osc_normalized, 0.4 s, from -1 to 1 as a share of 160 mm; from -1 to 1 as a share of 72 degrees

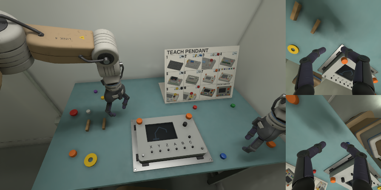R 331 -393 82, 0 1 -100, -81 58 1, 40, tips 0 -29 146, 0 28 147. L 436 136 108, 0 0 -100, 77 -63 0, 40, tips 0 28 146, 0 -28 147. Base. Camera 100 3 564, 69 5 -72, 7 -100 0

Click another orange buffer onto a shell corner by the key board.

[0.113, -0.551, -0.031, 0.002, 0.001, -0.105, 0.36, 0.000, 0.000, 0.000, 0.000, 0.000, 0.000, 0.000, 0.000, 0.000, 0.000, 0.000, 0.000, 0.36, 0.000, 0.000, 0.000, 0.000, 0.000, 0.000, 0.000, 0.000, 0.000]
